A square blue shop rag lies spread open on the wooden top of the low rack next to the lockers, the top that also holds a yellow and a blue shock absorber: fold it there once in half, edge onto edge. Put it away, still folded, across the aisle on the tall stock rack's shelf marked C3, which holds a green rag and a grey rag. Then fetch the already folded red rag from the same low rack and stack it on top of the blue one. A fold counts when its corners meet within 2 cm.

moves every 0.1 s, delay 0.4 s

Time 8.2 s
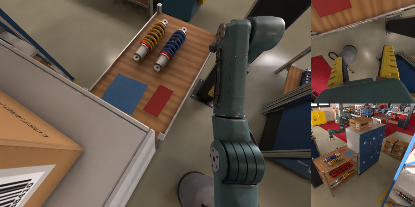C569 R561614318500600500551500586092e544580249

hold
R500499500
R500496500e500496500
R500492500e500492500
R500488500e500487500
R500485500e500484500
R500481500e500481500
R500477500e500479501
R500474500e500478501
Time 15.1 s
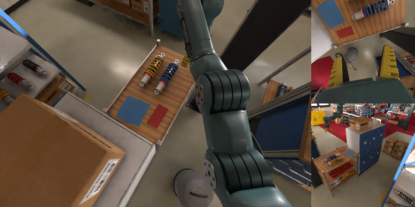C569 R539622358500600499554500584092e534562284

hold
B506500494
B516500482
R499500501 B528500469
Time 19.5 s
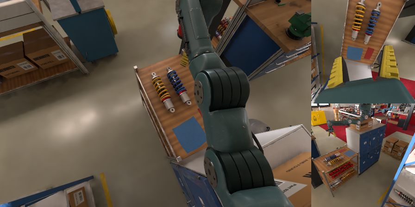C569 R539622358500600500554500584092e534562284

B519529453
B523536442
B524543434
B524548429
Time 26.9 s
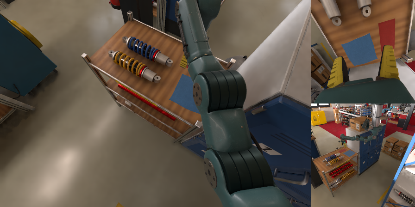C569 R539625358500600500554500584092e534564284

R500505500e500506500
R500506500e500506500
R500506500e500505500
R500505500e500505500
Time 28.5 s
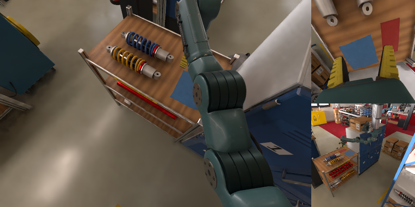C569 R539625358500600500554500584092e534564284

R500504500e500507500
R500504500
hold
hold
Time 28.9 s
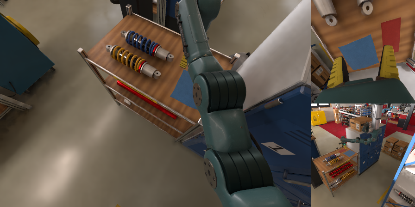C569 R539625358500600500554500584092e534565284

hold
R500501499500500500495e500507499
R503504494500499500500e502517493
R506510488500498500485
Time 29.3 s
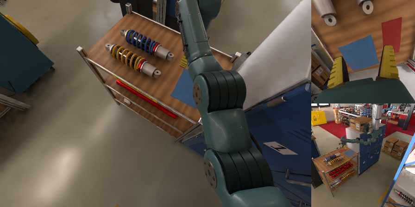C569 R539624358500600500554500584092e534564284

R511516482500498500500
R514521477499497500485
R515525473499496500500
R515526472500496500485
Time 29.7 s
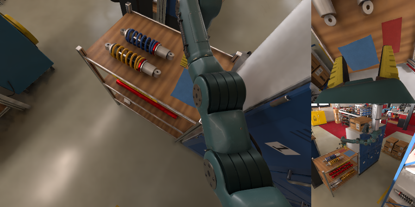C569 R540623357500600500553500585085e535568281

R513523474500497500500
R512519477499497500493
R509515483
R507512488499498500500
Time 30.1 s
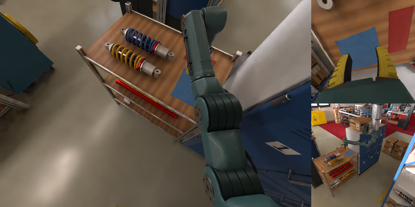C569 R546632347500600500549500587064e538580271

R504506494500499500500
R501502498
hold
hold
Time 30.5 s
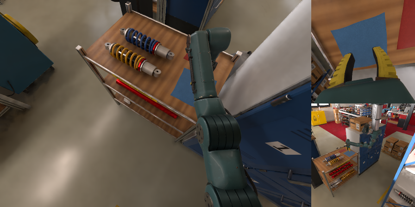C569 R550640338500600500546500589053e540587263

R500508501
R500517502
R500523503
R501524503
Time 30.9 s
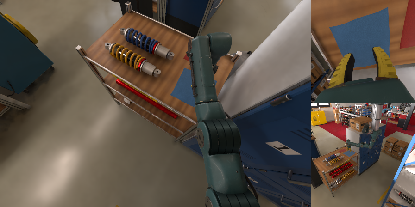C569 R551641337500600500545500589053e540587263

R501523501
R501519500
R500515500
R500512500
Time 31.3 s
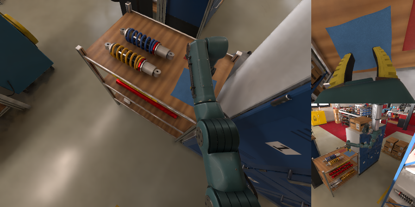C569 R551649338500600500545500589053e540589264

R500508500
hold
hold
hold
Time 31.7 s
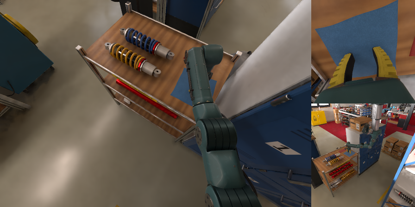C569 R551656338500600500545500589053e540592264

R500501500
R500503500
R500504500
R500504500
R500504499
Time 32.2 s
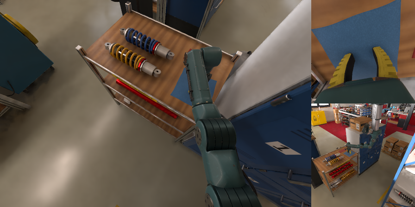C569 R551658338500600500545500589053e540592264

R500504499
hold
hold
hold
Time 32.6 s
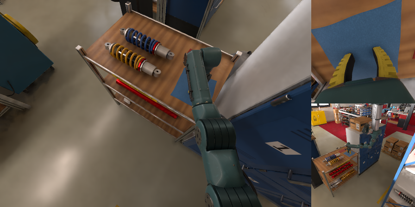C569 R551658338500600500545500589053e540592264

R499504502
R497504506500502500500
R494503513500504500500
R491503518500505500500
R490503519500506500500
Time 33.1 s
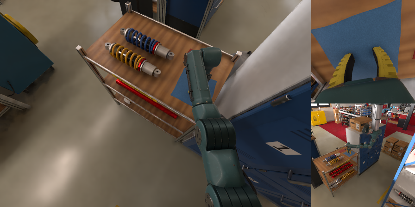C569 R551658338500600500545500589053e540592265

R492503516500505500500
R495503510500503500500
hold
hold
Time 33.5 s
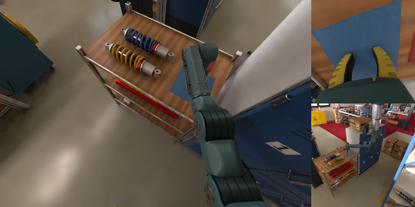C569 R548658345500600500552500586053e539587272

R499503499
hold
R499503499500500500491
R500503499
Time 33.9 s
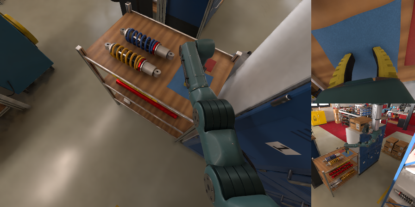C569 R547658348500600500554500584053e538585275

R500503499500500500490
R500503498500500500493
R500504498500500500490
hold
R501504499499500500490
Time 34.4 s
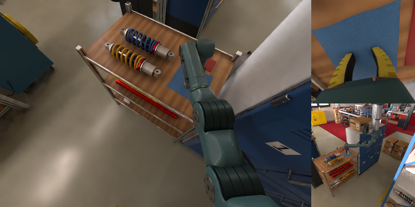C569 R547658348500600500554500584044e538585275

hold
R500504498500500500490
R500503498
R500502498500500500492
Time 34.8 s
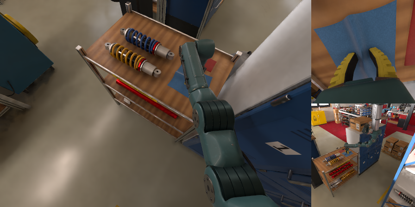C569 R547659348500600500554500584028e538585275

R500502499
R500502499499500500494
R500501499
hold
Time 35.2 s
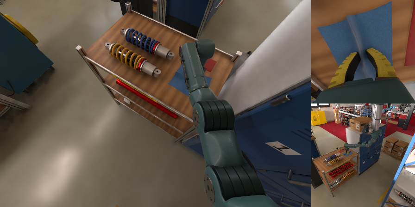C569 R547659348500600500554500584017e538585275

R500500499
R501499499500500500497
R501498499
Re500508496
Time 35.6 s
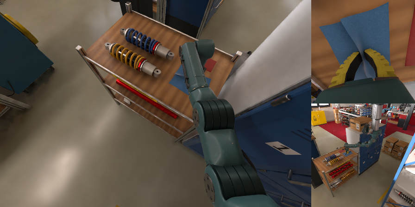C569 R547659348500600500554500584008e538585275

R500499500
R501500499
hold
hold
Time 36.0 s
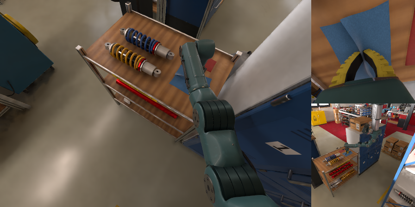C569 R547658347500600500554500584002e538586275

hold
R500499500500500500504
hold
R501500500
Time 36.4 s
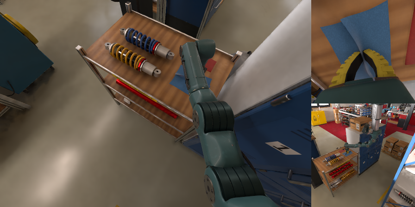C569 R548658347500600499554500584002e538586275

R501500500500500500495
hold
hold
hold
hold
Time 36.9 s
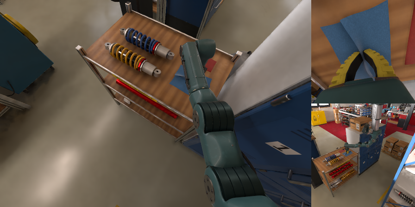C569 R548658347500600499554500584004e538586275

hold
hold
hold
hold
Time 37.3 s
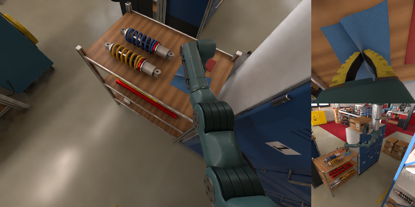C569 R548658347500600500554500584000e538586275

hold
R499491499e500503496
R499482498501501500500
R499476498
R498476498501500499500
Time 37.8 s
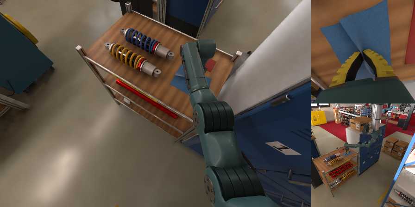C569 R548658347500600499554500584000e538586275

R497475498502500498500
R496478496504500497500
R495482495507500495500
R494489492510500493500
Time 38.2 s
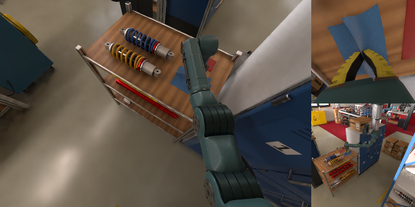C569 R547648347501600502554498584000e538587271

R491496487513500492500
R489502483513500491500
R487505481513500491500
R488506483513500491500
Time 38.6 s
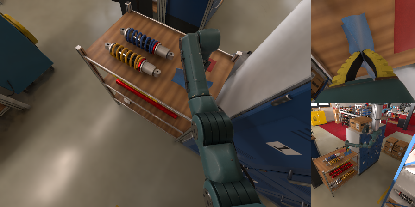C569 R545641344508599512554486583000e536591263

R489509482513500491500
R489513483513500492500
R490516484512500492500
R492519486511500493500
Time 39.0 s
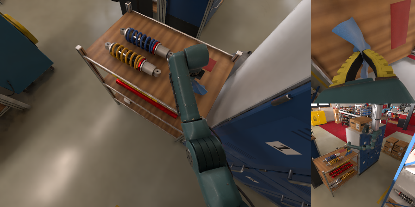C569 R541641338519594529551465579000e534601246

R493519489510500494500
R494518492508500495500
R495516495505500496500
R497515497503500498500
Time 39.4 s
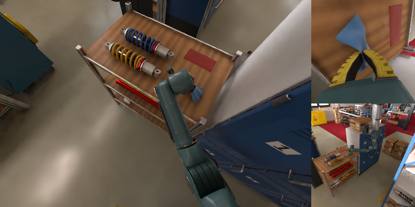C569 R536647331529584545546446571000e535609231

R499510498
hold
hold
hold
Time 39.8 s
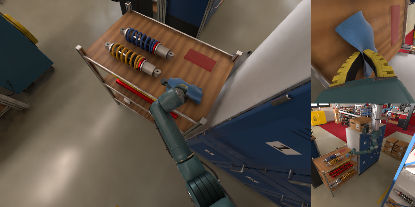C569 R534654328535577553542436564000e536613226

hold
hold
hold
hold
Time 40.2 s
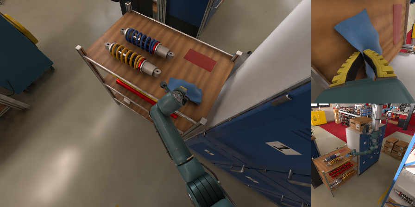C569 R534656327535576554542436564000e536613225

hold
hold
hold
hold
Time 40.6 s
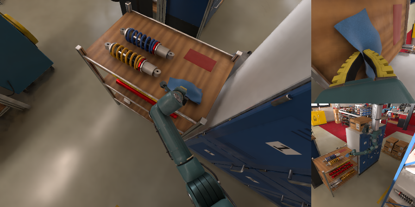C569 R534656327535577554542436564000e536613225

hold
hold
hold
hold
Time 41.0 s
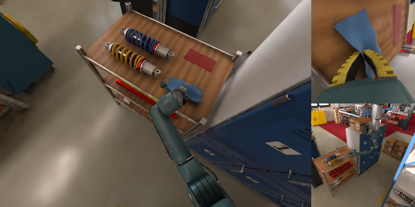C569 R534656327535577554542436564000e536613225

hold
hold
hold
hold
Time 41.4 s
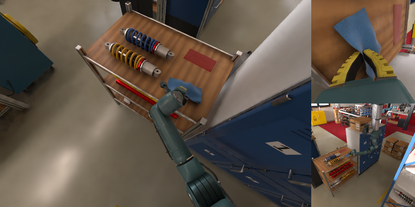C569 R534656327535577554542436564000e536613226

hold
hold
hold
hold
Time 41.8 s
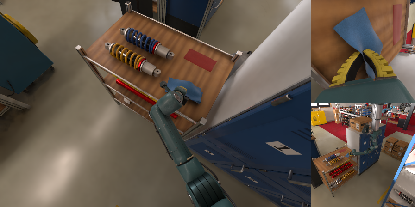C569 R534656327535577554542436564000e536613226

hold
hold
hold
hold
